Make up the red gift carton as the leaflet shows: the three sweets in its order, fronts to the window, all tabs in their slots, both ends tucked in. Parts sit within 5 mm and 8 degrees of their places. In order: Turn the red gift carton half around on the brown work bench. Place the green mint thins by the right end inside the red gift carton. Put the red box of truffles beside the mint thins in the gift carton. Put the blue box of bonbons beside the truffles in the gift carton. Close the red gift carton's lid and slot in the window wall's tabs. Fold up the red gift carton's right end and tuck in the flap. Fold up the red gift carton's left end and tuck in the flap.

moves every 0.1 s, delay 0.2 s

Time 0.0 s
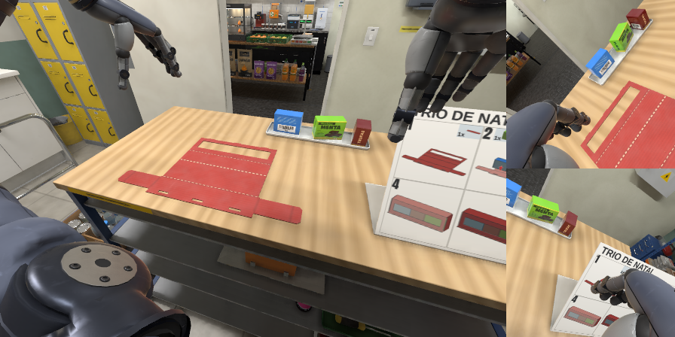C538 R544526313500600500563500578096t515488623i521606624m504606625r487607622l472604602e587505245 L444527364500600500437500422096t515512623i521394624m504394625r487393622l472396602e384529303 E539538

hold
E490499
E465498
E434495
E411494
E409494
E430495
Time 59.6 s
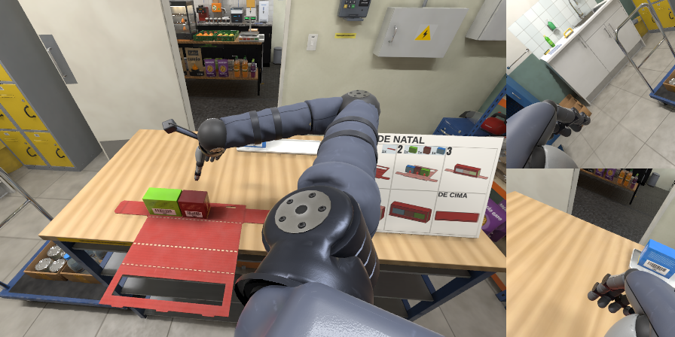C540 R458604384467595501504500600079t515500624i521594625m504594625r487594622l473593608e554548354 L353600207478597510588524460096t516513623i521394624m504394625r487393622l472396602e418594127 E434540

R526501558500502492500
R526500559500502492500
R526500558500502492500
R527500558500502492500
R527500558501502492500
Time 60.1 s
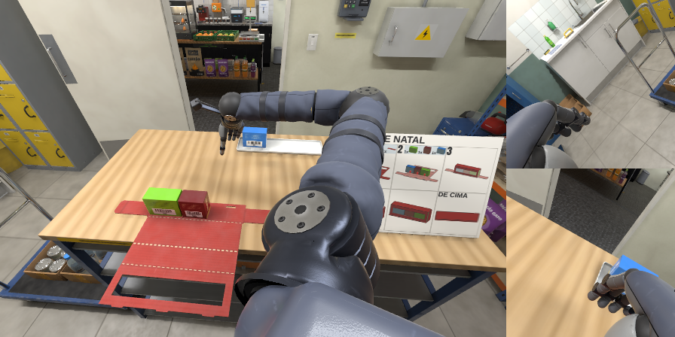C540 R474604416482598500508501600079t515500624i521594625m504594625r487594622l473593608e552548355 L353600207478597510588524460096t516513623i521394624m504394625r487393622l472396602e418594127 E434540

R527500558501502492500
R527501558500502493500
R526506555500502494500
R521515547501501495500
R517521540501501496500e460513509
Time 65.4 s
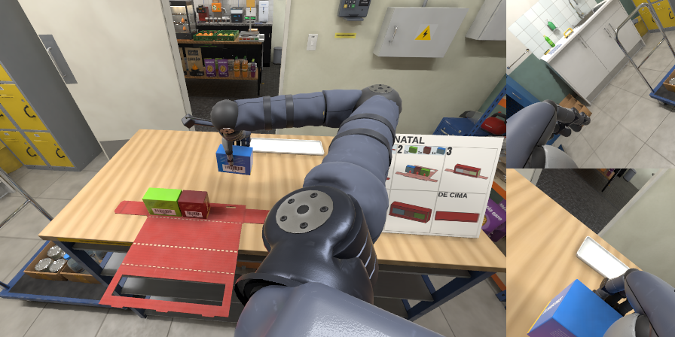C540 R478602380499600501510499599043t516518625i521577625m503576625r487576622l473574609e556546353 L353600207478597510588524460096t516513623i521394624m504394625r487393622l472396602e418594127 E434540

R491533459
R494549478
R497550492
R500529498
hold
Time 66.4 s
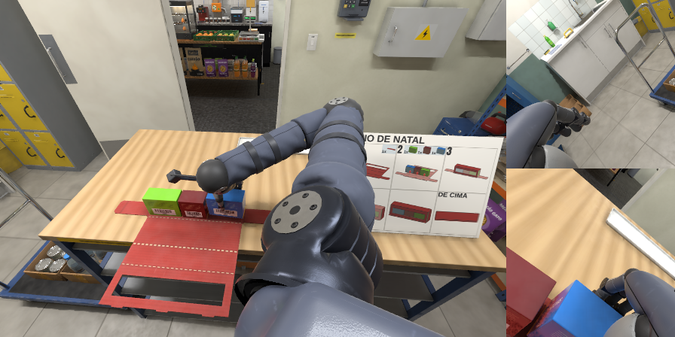C540 R474623359500600500510500600044t515518624i521577625m503576625r487576622l473574609e545554359 L353600207478597510588524460096t516513623i521394624m504394625r487393622l472396602e418594127 E434540

hold
hold
R497510500500496500500
R494519501500493499500
R496515501500494499500
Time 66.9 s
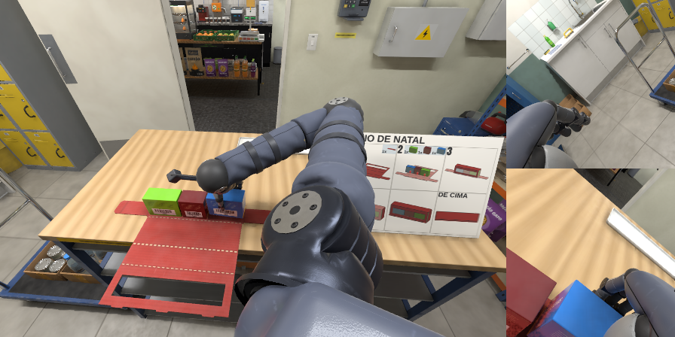C540 R473623359499600500509500600044t515518624i521577625m503576625r487576622l473574609e545555359 L353600207478597510588524460096t516513623i521394624m504394625r487393622l472396602e418594127 E434540

hold
hold
Rt500542484
R500501500t499532490i500482496m501490497r500496499
Rt499511498i500494499m500496499r500499500l500499500
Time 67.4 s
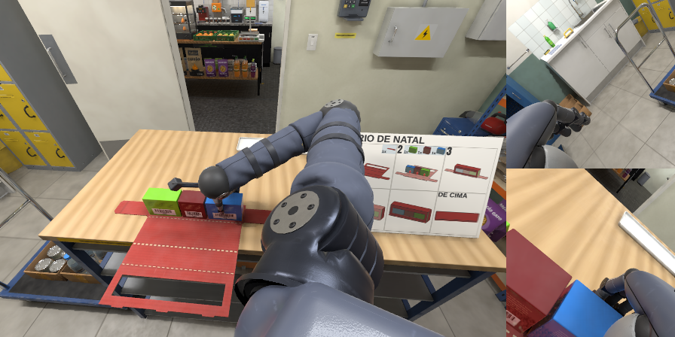C540 R472628360500600500503500600044t515518624i521577625m503576625r487576622l473575609e544556359 L353600207478597510588524460096t516513623i521394624m504394625r487393622l472396602e418594127 E434540

Rt500499500i500501500m500501500r500501500l500501500
R500501499t500498500i500502500m500502500r500502500l500503500
Rt500497500i500503500m500503500r500504500l500504500
Rt500497500i500504500m500504500r500505500l500505500
Rt500489500i500512500m500512500r500511500l500512500
Rt500484500i500517500m500516500r500516500l500517498
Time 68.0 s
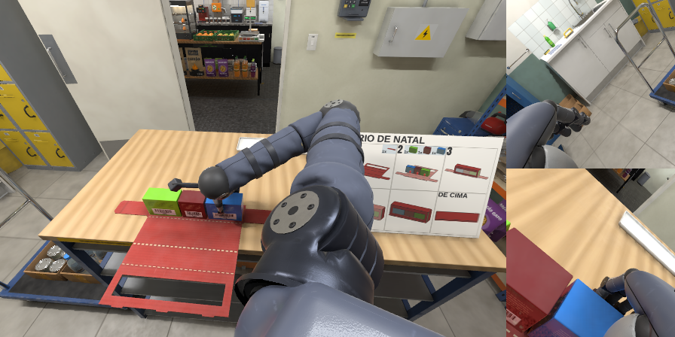C540 R472629359500600500502500600051t515514624i521581625m503580625r487580622l472579609e544556359 L353600207478597510588524460096t516513623i521394624m504394625r487393622l472396602e418594127 E434540

Rt500487500i500511500m501511500r500512500
Rt500494500i500503500
R500497500 L500500502t499498501i500501501m500502500r500502500l500501501
R500484500 L498500511500500501500
R499468500500499500500t500502500i500498500m500499500r500499500l500499500 L496500521501500502500t500497501i500502501m500503500r500503500l500502501
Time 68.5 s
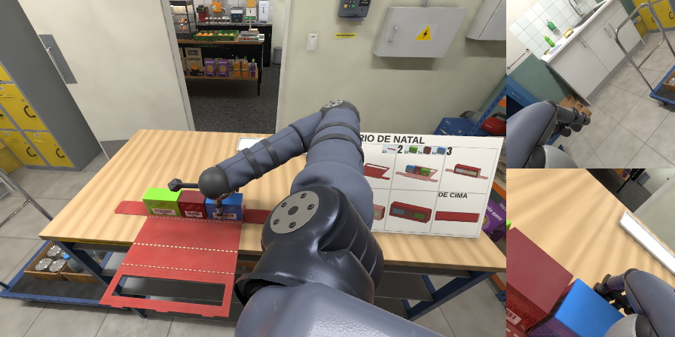C540 R472628359500600500502500600080t515499624i521594626m504594625r487595622l472595607e544556359 L353600207478597510588524460096t515513623i521395624m504394625r487394622l472396602e418594127 E434540

R493455498500490500500t500507501i500498500m500498500 L495500526501500502500
R487449494500480500500t500503500r500498500 L495500526501500502500t500497501i500503501m500503500r500503500l500501501
R478461489500470500500t500507500i500497500m500498500l500499501 L495500526501500503500t500493502i500506501l500501501
R470478486500463500500t500515500i500492501m500495500r500497500l500498501 L496500526501500503500t500496500i500504500m500503500r500503500l501500500
R467491486500460500500t500502500i500498500m500498500 L496501526501500503500t500490502i500504501l500502501
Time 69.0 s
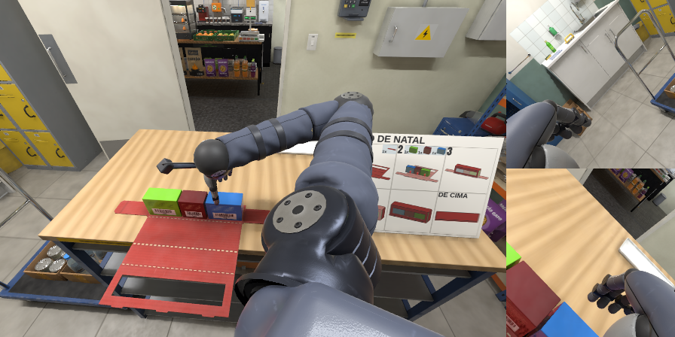C540 R466607357500600500475500597072t515504625i521592626m504592625r487593622l472594607e549550357 L350600220474596512587528460094t515508624i521399626m504398625r488398622l472398604e412600139 E434540

R467498487499460500500t500507500i500495500m500495500r500497500l500498501 L495501527502500503500t500500499i500501499m500503500r500503500l500502501
R469500487499460501500t500492499i500502499m499500500 L495501526t500496500i500503500l500503502
R470500487500460501500i500501500m500499500r500498500l500498501 L496500526501500502500t500487501i500508501m500505500r500503500l500503502
R470501487500460501500i500502500 L496500526t500499500i500501500m500502500
R469501487499460501500t500499500i500499500m500499500r500498500l500498501 L496500525501501501500t500488500i500507500m500505500r500502500
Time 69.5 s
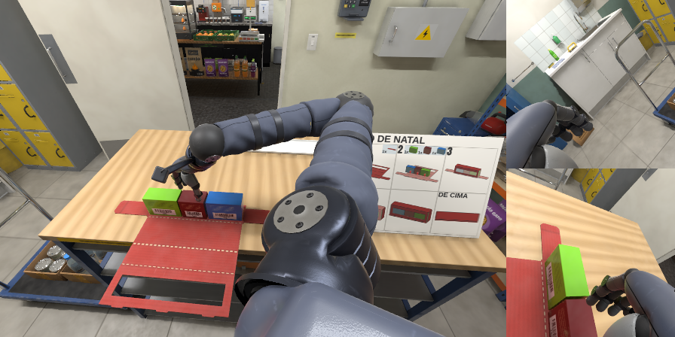C540 R449604350501600501416500554065t515508624i521588626m504588625r487589622l472592608e548551357 L348601234470594514586533461079t515498625i521405626m504402625r488402622l472402605e407604152 E434540

R469500487499460501500 L497500515t500508498i500496499m500501500
R468500487500460500500t500502500i500498500m500498500r500498500l500498500 L499500505500500501500m500499500
R466500485500460500500t500507500e461516511 Lm500498500
R463500483500460501500t500503500i500498500m500497500r500497500l500498500e453517509 Lm500499500
R456499481500463501500t500508500i500496500
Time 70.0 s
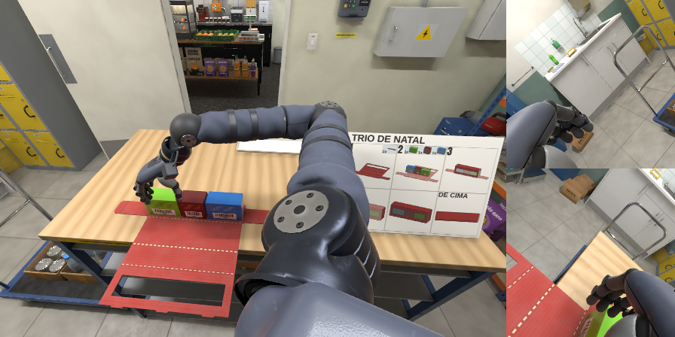C540 R432604342501600500402501482063t515508624i521587626m504586626r487587622l473588609e533559362 L347600241469594514585534461082t515501624i521404626m504404625r488404622l472403606e405605159 E434540

R454501480500468500500t501518498i500490499m500494499
R469500487500481500500t500499500i500499500m500499500l500499500
R490500495500493501500
Rt499489501
R503499500
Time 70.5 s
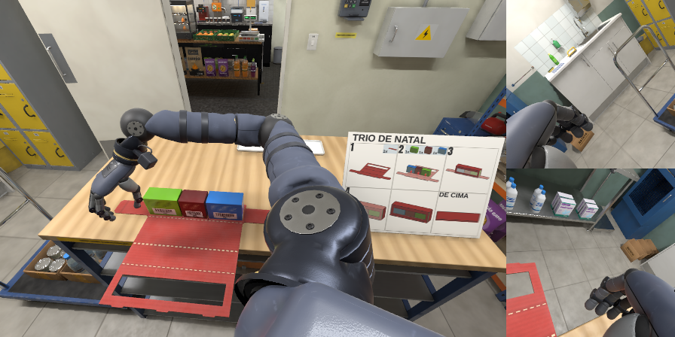C540 R415604335500600500420500440053t515515624i521582626m504583625r487585622l473586609e511567363 L347601241469594514585534461083t515502624i521404625m504404625r488404622l472403606e406605159 E434540

Rt500498500 B500500501
B500500509
B500500524
L500500498 B500500541
R500499497 L500500497 B500500554
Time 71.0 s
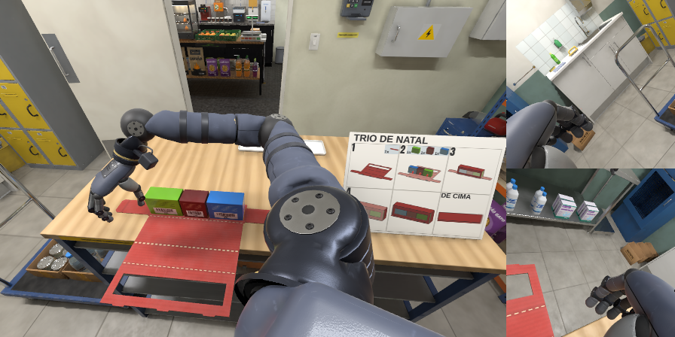C540 R415604335499600500420499441059t515510624i521584626m504584625r487585622l473586609e510567363 L347600241469594514585534461083t515502624i521404625m504404625r488404622l472403606e406605158 E434540

R499499497 L499500497 B500500563
B500500568
B500500568
B500500563
B500500553
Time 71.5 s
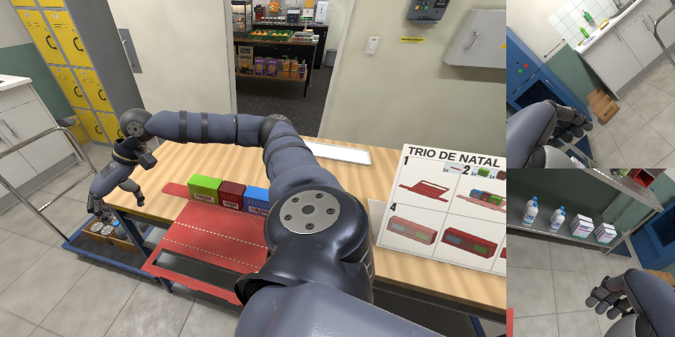C540 R415604335500600500420500441059t515510624i521584626m504584625r487585622l473586609e510567363 L347600240469594514585534461083t515502624i521404625m504404625r488404622l472403606e406605158 E434540

B500500540
R501500501 B500500525
R501500502 L501500502 B501500510
R502500502 L501500503 B508500500
B520500498
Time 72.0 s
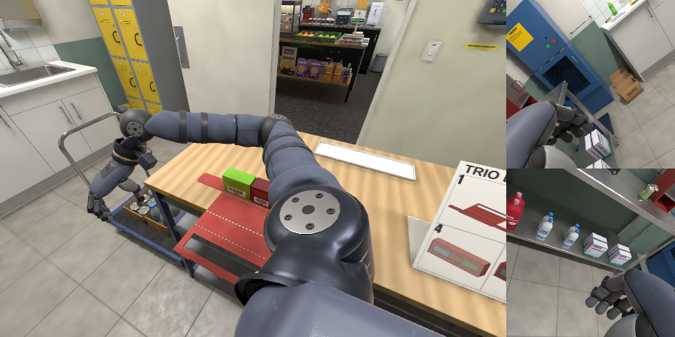C540 R415604335500600500420500441059t515510624i521584626m504584626r487585622l473586609e510567364 L347600241469594514585534461083t515502624i521404625m504404625r488404622l472403606e406605159 E434540

B533500499
B544500500
B553500500
B559500500
R500500501 B563500499
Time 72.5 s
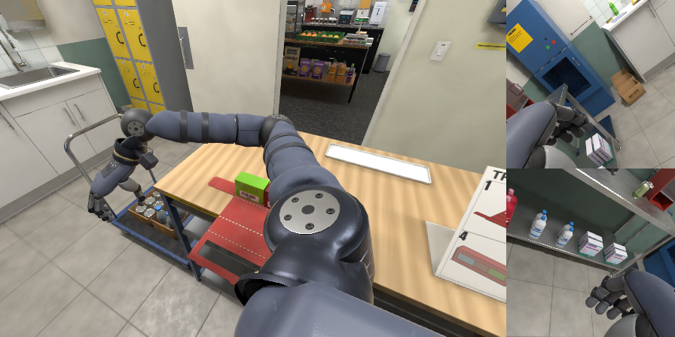C540 R415604335499600500420500441059t515510624i521584626m504584626r487585622l473586609e510567364 L347600241469594514585534461083t515502624i521404625m504404625r488404622l472403606e406605159 E434540

B564500499
B562500500
B558500500
L501499499 B551500500
B542500500
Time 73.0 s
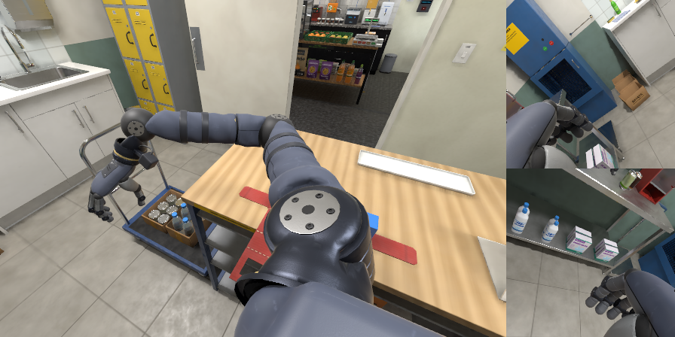C540 R415604335500600500420500441059t515510624i521584626m504584626r487585622l473586609e511567363 L347601241469594514585534461083t515502624i521404625m504404625r488404622l472403606e406605158 E434540

B531500500
B519500500
B507500499
B500500495
B499500489
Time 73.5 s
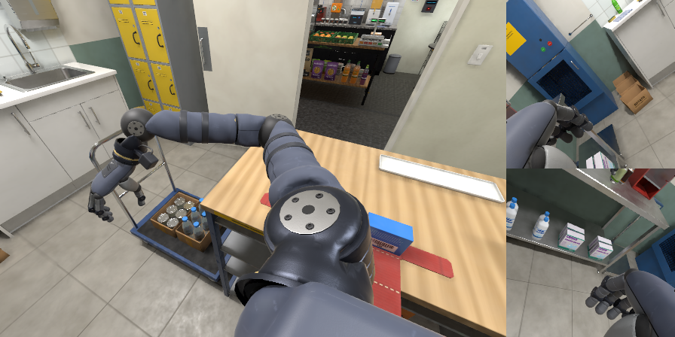C540 R415604335500600500420500441059t515510624i521584626m504584626r487585622l473586609e511567363 L347601241469594514585534460083t515502624i521404625m504404625r488404622l472403606e407605158 E434540

B499500482
B500500475
L499501502 B500500468
R501500501 B500500461
B500500455
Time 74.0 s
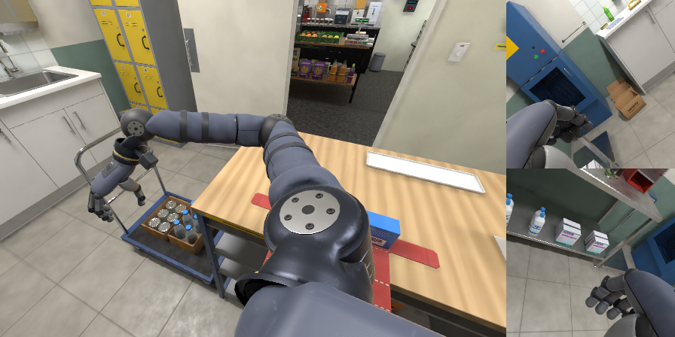C540 R415604335500600500420500441059t515510624i521584626m504584626r487585622l473586609e511567363 L347601241469594514585534461083t515502624i521404625m504404625r488404622l472403606e406605159 E434540

L502499501 B500500450
B500500444
B500500439
R501500500 B500500434
B500500431
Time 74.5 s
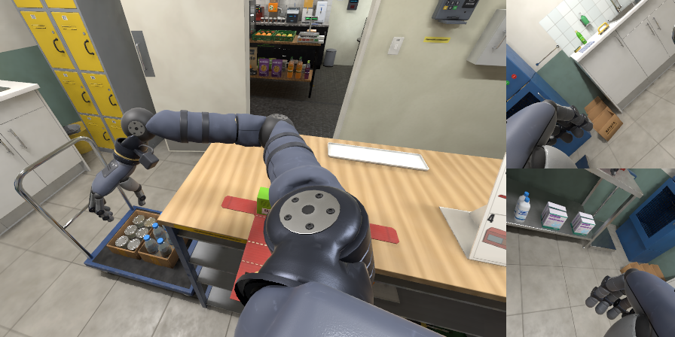C540 R415604335500600500420500441059t515510624i521584626m504584626r487585622l473586609e511567363 L347600241469594514585534461083t515502624i521404625m504404625r488404622l472403606e406605159 E434540

B500500427
B500500423
R500500501 B500500420
L500500501 B500500418
R501500500 B500500417
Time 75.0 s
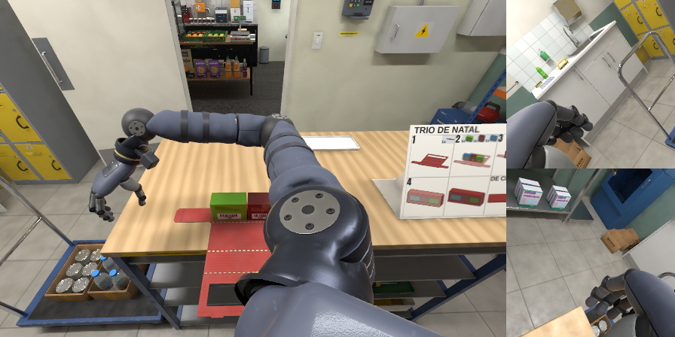C540 R415604335500600500420500441059t515510624i521584626m504584626r487585622l473586609e511567363 L347600241469594514585534461083t515502624i521404625m504404625r488404622l472403606e406605159 E434540

R501500499500501500500 B500500415
B500500415
B500500415
B500500416
B500500417
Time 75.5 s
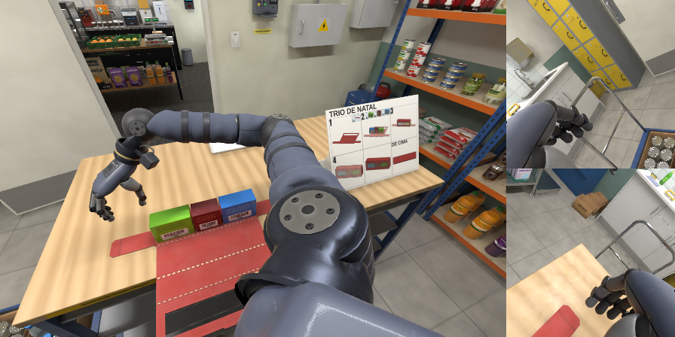C540 R416604335500600500419500441059t515510624i521584626m504584626r487585622l473586609e511567363 L347600242469594514585534461083t515502624i521404625m504404625r488404622l472403606e405605159 E434540

B500500418
B500500421
B500500424
B500500428
L500499499 B500500432
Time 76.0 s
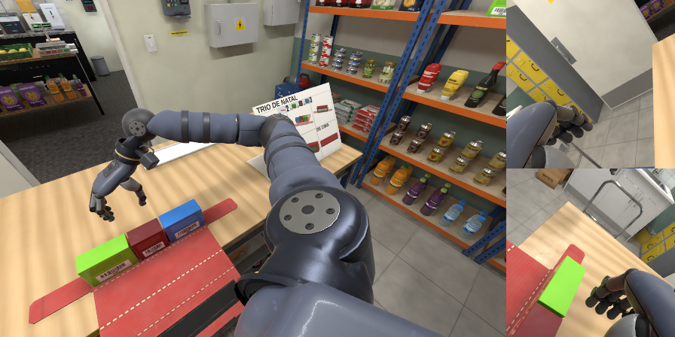C540 R415604335500600500419500441059t515510624i521584626m504584626r487585622l473586609e511567363 L347600242469594514585534461083t515502624i521404625m504404625r488404622l472403606e405605159 E434540

B500500436
B500500441
L500500499 B500500447
R499499499 B500500452
B500500458
